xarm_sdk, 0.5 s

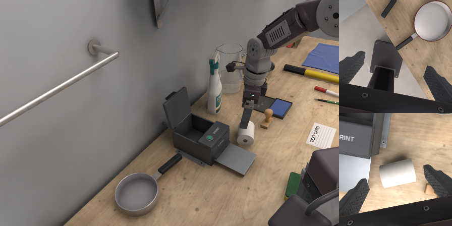R 277 -612 123, 11 -5 -99, -37 -93 0, 102. L 407 -19 420, 0 0 -100, 0 -100 0, 110. Camera 547 62 740, -1 -77 -64, -99 10 -11
right.set_servo_cartesian([277.0, -612.4, 122.6, 179.8, -6.7, -21.7])
right.set_gripper_position(787)
left.set_servo_cartesian([406.7, -19.1, 420.4, -179.9, 0.0, 0.1])
left.set_gripper_position(850)

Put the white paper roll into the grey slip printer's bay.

right.set_servo_cartesian([266.7, -609.3, 109.6, 179.6, -5.8, -20.9])
left.set_servo_cartesian([406.6, -19.2, 420.4, -179.8, 0.1, 0.1])
